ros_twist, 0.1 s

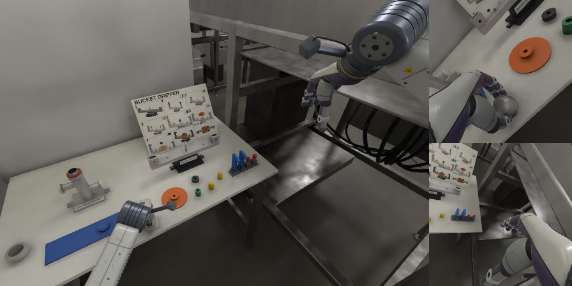R 581 -212 1289, 0 0 -100, 100 0 0, 96, tips 15 -12 123, 21 106 124, 4 106 125, -13 107 122, -28 104 102. L 528 267 847, -1 0 -100, -92 -39 1, 35, tips 15 -19 125, 24 -69 126, 6 -70 126, -10 -40 66, -21 -39 60. Base. Camera 136 5 1539, 78 5 -62, 6 -100 0

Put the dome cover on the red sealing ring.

right_twist: {linear: {x: 0.000, y: 0.000, z: 0.000}, angular: {x: 0.00, y: 0.00, z: 0.00}}
right_gripper: {position: 0.096}
right_thumb: {thumb_x: 0.000, thumb_y: 0.000, thumb_z: 0.000}
right_index: {index_x: 0.000, index_y: 0.000, index_z: 0.000}
right_middle: {middle_x: 0.000, middle_y: 0.000, middle_z: 0.000}
right_ring: {ring_x: 0.000, ring_y: 0.000, ring_z: 0.000}
right_little: {little_x: 0.000, little_y: 0.000, little_z: 0.000}
left_twist: {linear: {x: 0.000, y: 0.000, z: 0.000}, angular: {x: 0.00, y: 0.00, z: 0.00}}
left_gripper: {position: 0.018}
left_thumb: {thumb_x: -0.001, thumb_y: -0.056, thumb_z: -0.012}
left_index: {index_x: 0.000, index_y: 0.000, index_z: 0.000}
left_middle: {middle_x: 0.000, middle_y: 0.017, middle_z: -0.003}
left_ring: {ring_x: 0.000, ring_y: 0.000, ring_z: -0.010}
left_little: {little_x: 0.010, little_y: 0.000, little_z: -0.010}
cmd_vel: {linear: {x: 0.000, y: 0.000}, angular: {z: 0.00}}
